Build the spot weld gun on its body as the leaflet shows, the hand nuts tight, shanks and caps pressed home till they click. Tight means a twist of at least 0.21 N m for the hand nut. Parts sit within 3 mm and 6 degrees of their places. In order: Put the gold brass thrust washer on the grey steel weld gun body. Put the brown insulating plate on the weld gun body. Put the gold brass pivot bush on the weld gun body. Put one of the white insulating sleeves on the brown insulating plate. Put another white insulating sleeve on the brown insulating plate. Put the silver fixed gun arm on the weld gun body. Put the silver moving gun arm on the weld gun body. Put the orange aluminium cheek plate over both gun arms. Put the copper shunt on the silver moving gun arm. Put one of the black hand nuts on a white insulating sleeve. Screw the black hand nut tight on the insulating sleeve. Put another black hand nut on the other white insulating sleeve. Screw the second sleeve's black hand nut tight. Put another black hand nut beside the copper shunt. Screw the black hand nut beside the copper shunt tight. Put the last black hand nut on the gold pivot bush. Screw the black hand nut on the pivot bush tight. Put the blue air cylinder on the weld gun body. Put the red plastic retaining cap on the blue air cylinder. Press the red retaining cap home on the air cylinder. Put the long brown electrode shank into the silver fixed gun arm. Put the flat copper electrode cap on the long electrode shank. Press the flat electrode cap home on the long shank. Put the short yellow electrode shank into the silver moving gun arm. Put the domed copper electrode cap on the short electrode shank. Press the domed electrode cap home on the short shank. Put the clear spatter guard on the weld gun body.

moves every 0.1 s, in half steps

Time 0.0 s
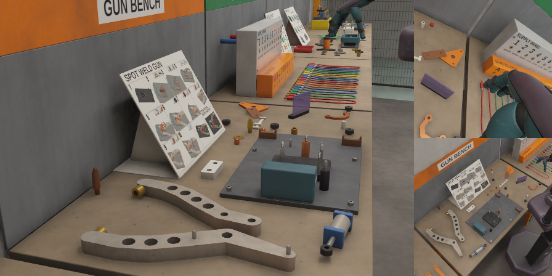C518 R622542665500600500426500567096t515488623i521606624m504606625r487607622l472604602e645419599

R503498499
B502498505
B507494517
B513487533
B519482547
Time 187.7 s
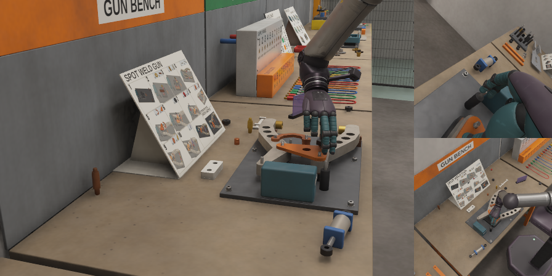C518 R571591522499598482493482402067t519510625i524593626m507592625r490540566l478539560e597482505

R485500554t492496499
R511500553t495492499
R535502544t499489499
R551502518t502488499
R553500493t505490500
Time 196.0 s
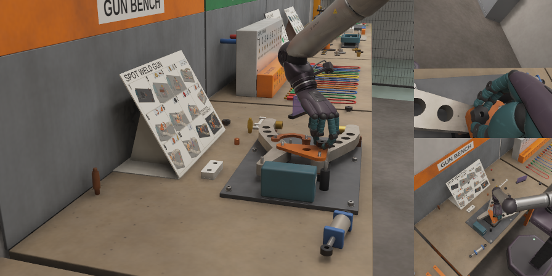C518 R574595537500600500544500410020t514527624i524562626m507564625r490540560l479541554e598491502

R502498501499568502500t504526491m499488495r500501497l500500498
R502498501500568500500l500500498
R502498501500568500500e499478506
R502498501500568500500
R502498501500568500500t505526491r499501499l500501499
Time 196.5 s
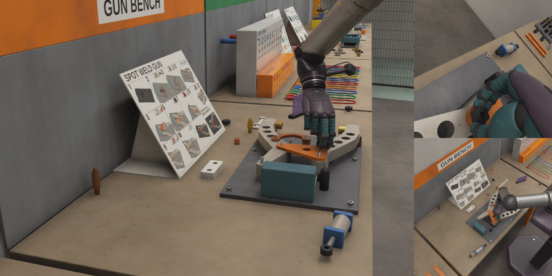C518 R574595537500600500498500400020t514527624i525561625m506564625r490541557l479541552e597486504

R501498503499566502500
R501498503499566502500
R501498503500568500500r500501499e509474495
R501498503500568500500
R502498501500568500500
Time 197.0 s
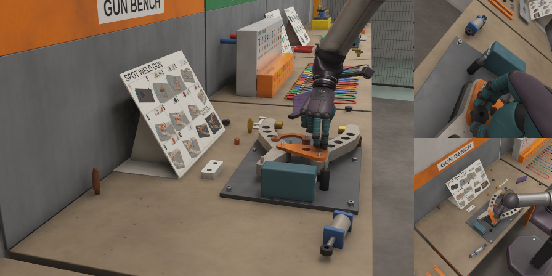C518 R574595537500600500453500412020t515527624i525562625m506563625r490542556l478542551e598480505

R504498502502568501500
R504498502502566501500e520472485
R504498502500566500500
R503498503500568500500
R503498503499568502500e528478477
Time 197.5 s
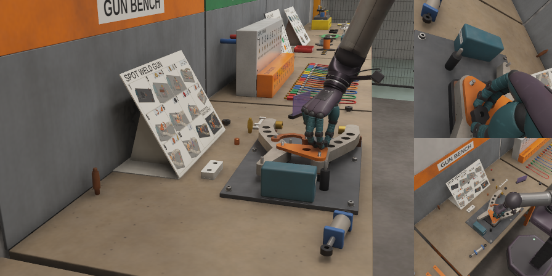C518 R574595537500600500418500442020t514528624i525561625m506564625r490542556l478542551e601475503

R503498503502568501500
R503498503502568501500t507529489i496485495m499486494r500501500
R503498503500568500500t507532487i496483494m499485493
R503498503500568500500e538478469
R503498503500568500500t508532487
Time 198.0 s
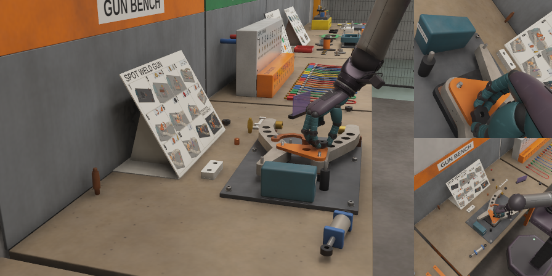C518 R574595536500600500402500480020t514528624i524561626m507564625r490543556l478542551e607470498

R503498503500568500500
R503498503502568501500
R503498503502568501500
R502498505502570501500m498483492
R504498506500570500500
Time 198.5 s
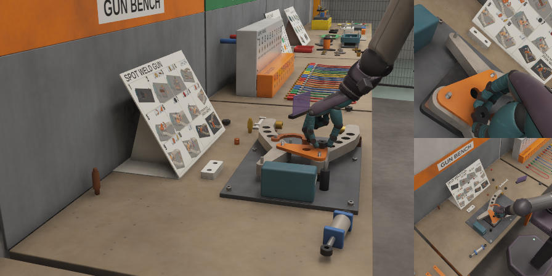C518 R574595536500600500404500526019t512528624i524560625m507564625r490543556l478542551e616467491

R504498506500570500500t511532487i497485494m499483492
R504498506500570500500
R505498504500566500500
R505498502500548500500t514532487
hold
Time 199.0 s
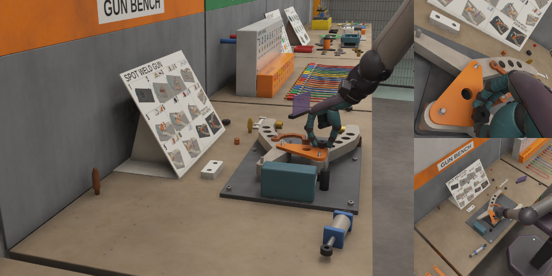C518 R574595536499600500424500565018t510529623i526559625m507565625r490543556l478542551e627470483

hold
Rt516531487i495485493m498481491
hold
Rt517531487
Rt513523492i497488496m500486494
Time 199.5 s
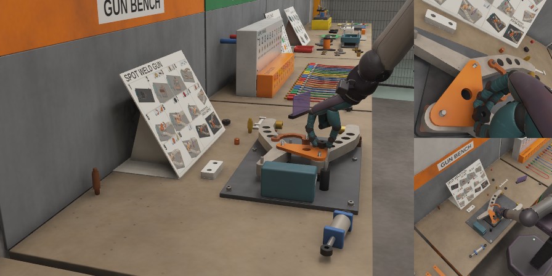C518 R574595536499600500427500569018t510530623i525560625m505565625r490543556l478542551e629471481

Rt505508498i499496499m501495498
Rt499499500i500501500m501501500
R504498506t499497500i500503500m500503500
Rt500495500i500505500m500504500
Rt503489500i499514499m500511499r500498503l500499501
Rt504492501i498514499m501508500r500499503l501498505
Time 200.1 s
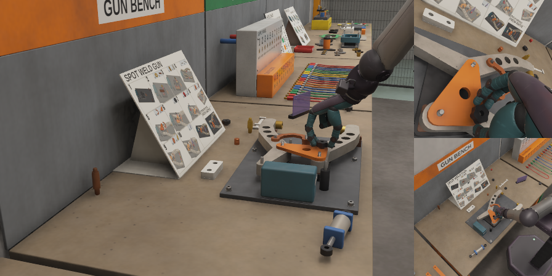C518 R574595537500600500428500569031t510524623i526567625m505571625r490543557l478541551e629471481

Rt504495501i497510500m501503500r500498507l500499504
Ri498502500r500500504l500499503
R500498500500500500500i499498500r500500504l500500502
Ri500497500r500500502
Rr500500502l500500502
Rr500500502
R502494501r500500502l500500502
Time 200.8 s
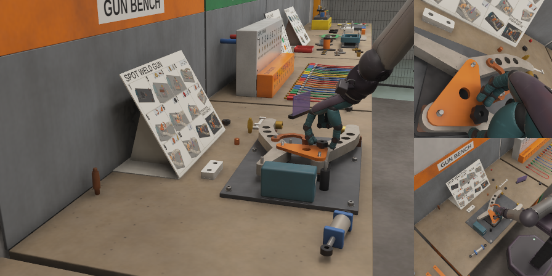C518 R574595537500600500428500569041t514519624i524574625m506574625r490541564l478540558e629471481

R502486501r500499501
R504474502r500499501l501500501
R503464503t501501500
R503470503l501499501
hold
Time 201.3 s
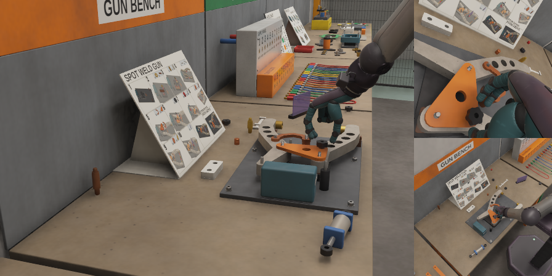C518 R574590537500600500428500569040t515519624i524574625m506574625r490540566l479539559e631467482

hold
R502496501
hold
hold
R503480508t500499500i500501500m500501500
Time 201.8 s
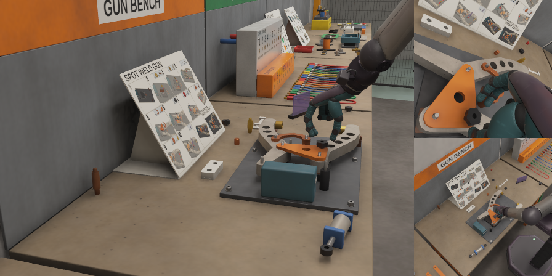C518 R574589537500600500428500569040t515519624i524574625m506574625r490540566l479539560e631466482

R505464518500498500500
R510462542500494500500
R516474568500488500500
R521488601500482500500e409464582
R525498622500478500500e384478604
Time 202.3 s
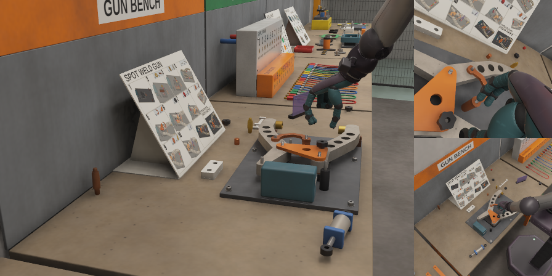C518 R576584549500600501423499564042t515519624i524575625m506575625r490540566l479539560e624458490

R530506636500476500500
R533508639500476500500
R536510641498476499500
R540508642498474499500e391532648
R544508642498474499500
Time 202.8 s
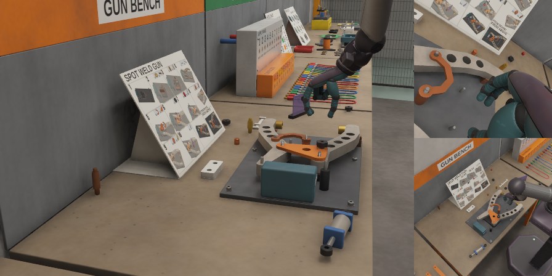C518 R582585577500600501413500550042t515519624i524575625m506575625r490540566l479539560e599459517

R550508640499474502500
R556510636499476502500e428558652
R560510636500476500500e443564654
R566510634498476499500e456570653
R571510632498474499500
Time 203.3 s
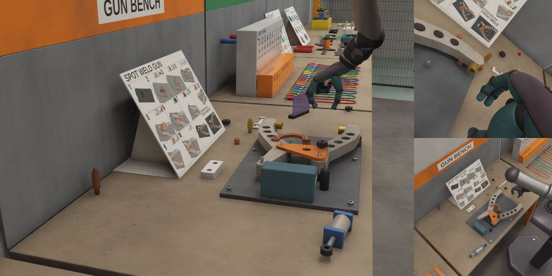C518 R592587604500600501406500534042t515519624i524575625m506575625r490540566l479539560e585471547

R574510629498474499500
R577508628500474500500e499570655
R577508628500476500500e513570650
R577508628500476500500e522564643
R577510628500476500500e533560639
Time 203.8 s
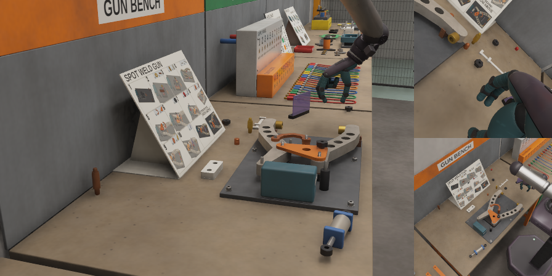C518 R605589627500600500402500519042t515519624i524575625m506575625r490540566l479539560e584484577

R577510628500476500500e545560636
R577510628500474500500e553558628
R575508627500474500500e560552621
R575508627500474500500e569552616
R575508627500476500500e580550612
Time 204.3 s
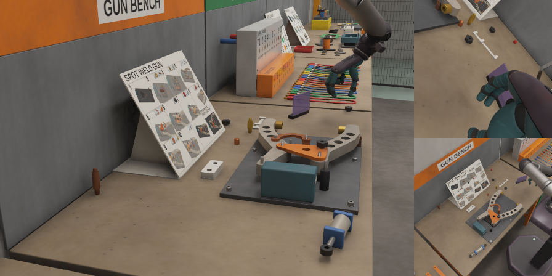C518 R621591656500600500400500499042t515519624i524575625m506575625r490540566l479539560e594495603

R576510625500476500500e588546607
R575510623500476500500e592544598
R567512611500478500500
R556520595502480501500
R541532566
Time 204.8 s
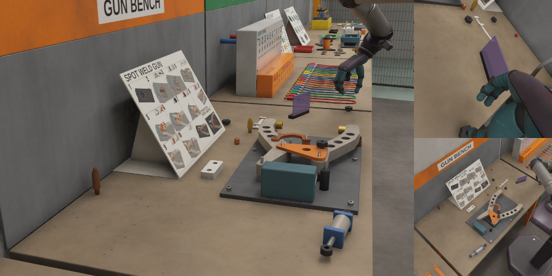C518 R633594677500600499401500485042t515519624i524575625m506575625r490540566l479539560e612505623

R525540542502492501500
R513534519
hold
hold
hold
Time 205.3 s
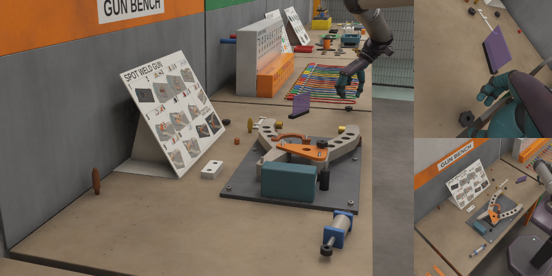C518 R636600683500600500402500481042t515519624i524575625m506575625r490540566l479539560e619509627

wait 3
R500498496
hold
R500498496
hold
hold
R501502498500486500500
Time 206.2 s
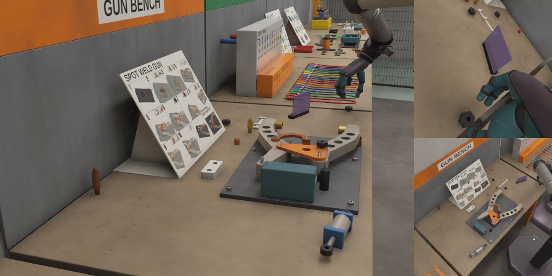C518 R636600683500600500402500481042t515519624i524575625m506575625r490540566l479539560e619509627

R501506498501472498500
R501510498501460498500
R501510498500456500500
R501512498500454500500
R499512497500454500500
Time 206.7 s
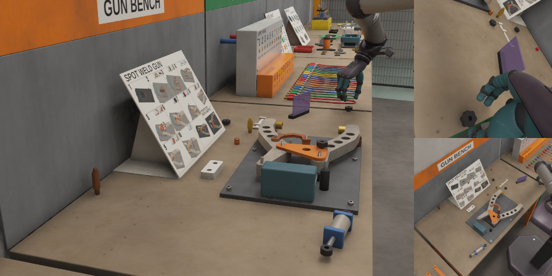C518 R636602683500600500411500455042t515519624i524575625m506575625r490540566l479539560e621513628

R499512497500454500500
R502512496500454500500
R501512498500454500500
R501512498500458500500
R501516498500470500500
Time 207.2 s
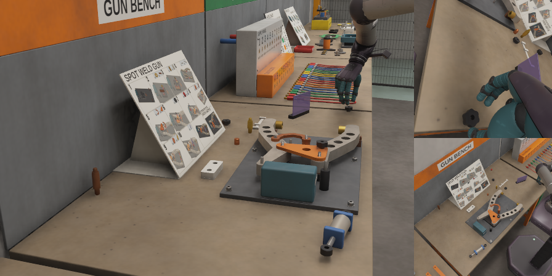C518 R635605683500600500427501432042t515519624i524575625m506575625r490540566l479539560e625518629

R501520498
R501530498
R501538498
R502530496
hold
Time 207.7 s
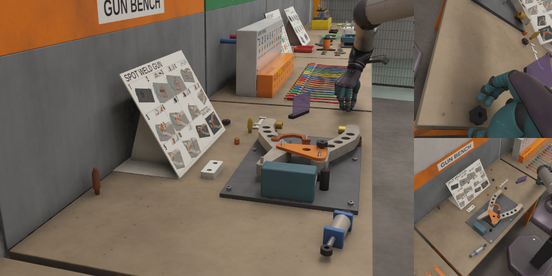C518 R636611683501600500432500427042t515519624i524575625m506575625r490540566l479539560e629522630

hold
hold
hold
R501500498t500505500i500496500m500495500
R501502498
Rt500505500i500496500m500495500
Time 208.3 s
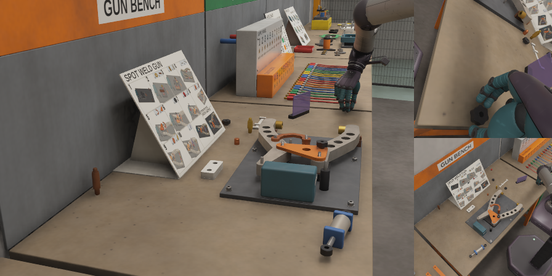C518 R635612683500600500432500427034t515523624i524572625m506571625r490540566l479539560e629522630

Rt500504500i500496500m500495500
Rt500504500i500496500m500495500
Rt500504500i500496500m500495500
Rt500504500i500496500m500495500
Rt500500499i500496500m500499500
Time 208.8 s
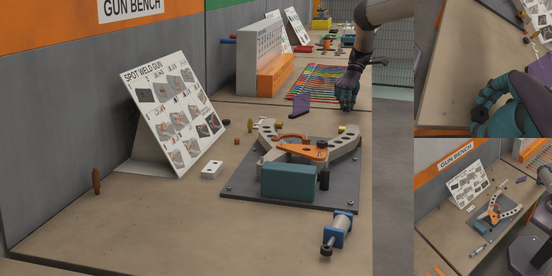C518 R635612683500600500432500427025t515526625i524566625m506566626r490540566l479539560e629522630

Ri500496501
Ri500496500m500501499
Rt500506499i500500499m500497499
Rt501513498i499497498m500494498r500500497l500500498
Rt501512498i499498499l501500497
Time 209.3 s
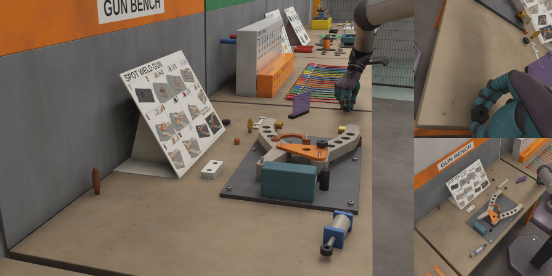C518 R635612683500600500432500427023t515527624i524565625m506565625r490540566l479539559e629522630

Rt501511498i499495499m500494498r500500497
R501494498m500493498r500500497l501500497
R502472496r500500497
R499448493500498500500r500500497l500500497
R492436479500494500500t501512497r500500497e453470482
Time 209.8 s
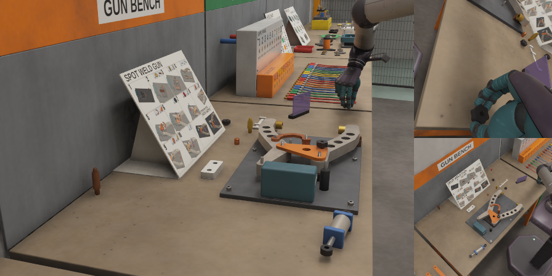C518 R635607683500600500432500426022t515527624i524564625m507565625r491540560l479539555e627520630

R485438460500488500500
R473452433500480500500r500501497l500501498e418468453
R461466406500472500500t501513496i499495498m499493497e408450446
R452476385498464499500t501515496i499494498m499492497e398442429
R448482370498460499500t501516496i499493498m499491497r499501499l500501499e399438421
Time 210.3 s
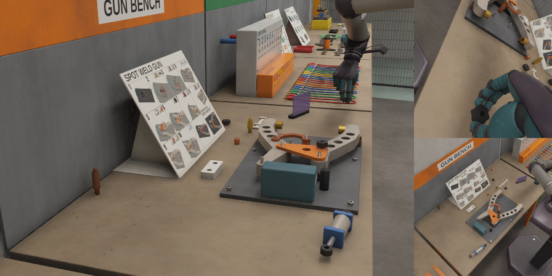C518 R629599667500600501446501416021t515528624i523564625m506565625r491541557l479540552e611512621

R447484363498458499500e405440414
R446484360498458499500r499501499l500501499e406450397
R446484360498458499500m500491496r500501499l500501499
R445484362498458499500
R445484362498458499500
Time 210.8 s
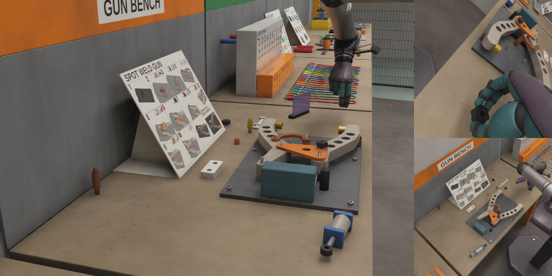C518 R617596640500600501472501404021t515528624i524564625m506564625r490542556l478541551e592502600

R447484363498458499500
R446484365498458499500e444476359
R447484363496458498500
R446484365498458499500t500511497i499496499m500494498r500501500
R446484365498458499500
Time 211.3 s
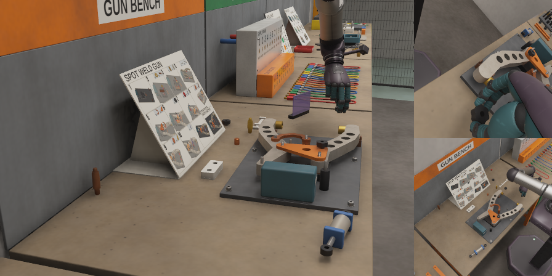C518 R606593613500600500501500400022t515528624i523564625m506564625r490542556l478542551e581497572

R446484365497458501500e487470352
R448484365497458501500e497470352
R447486367498458499500e507470355
R447484367498460499500e518468361
R447484367498460499500e527468365
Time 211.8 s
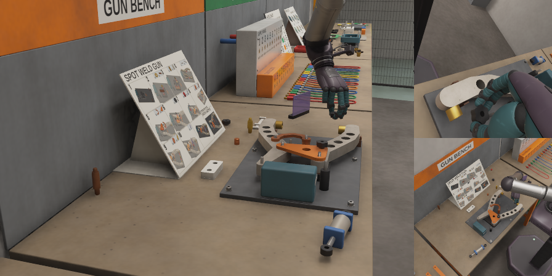C518 R595590586501600500529499404022t515528624i523564625m506565625r490543556l478542551e581490543

R448484365498460499500e535466371
R448484365499458502500e543470373
R448484365497458501500
R447484367497458501500
R447484367497458501500
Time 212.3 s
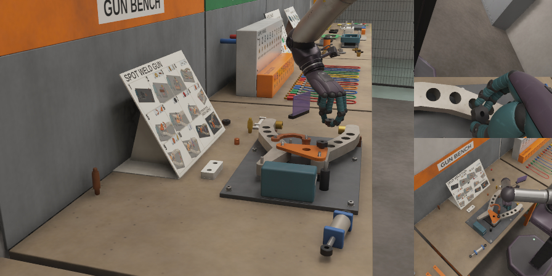C518 R584587559501600499555499417022t515528624i523564625m506565625r490543556l478542551e589484518

R447484367500460500500
R447484367500460500500e552488422
R447484367499460502500e551494429
R449486373497460501500t501512497m500493497
R455494388497466501500t501511497i500496499
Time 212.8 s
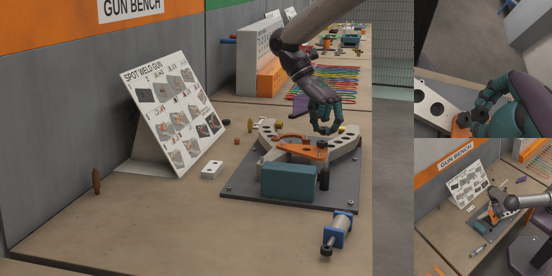C518 R573585533501600499576499435022t515528624i523564625m506564625r490543556l478542551e600481502

R465508410498472499500
R478528440500480500500t500513497i500495499m500492497
R489540465t500511497i499496499m500493497
R497536483
hold
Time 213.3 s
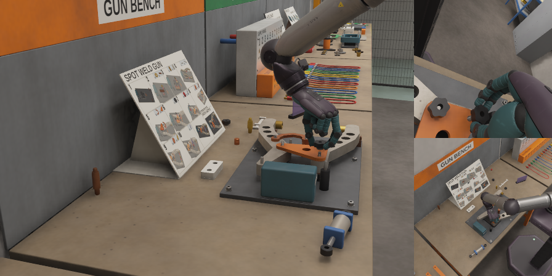C518 R569590523502600499583498444022t515527624i524564625m506564625r490543556l478542551e602485499

hold
hold
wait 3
R503498503
R502498505
hold
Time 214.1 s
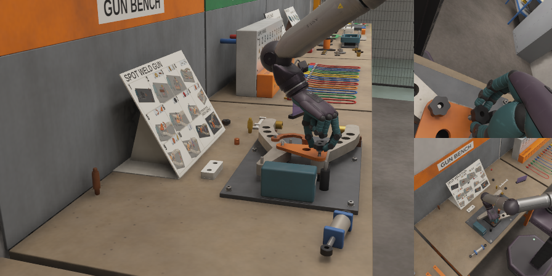C518 R569591522501600499583498444022t515527624i523564625m506564625r490543556l478542551e601486499

R503498503
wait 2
R505498502499500502500
hold
R505502502
R504508502497500501500
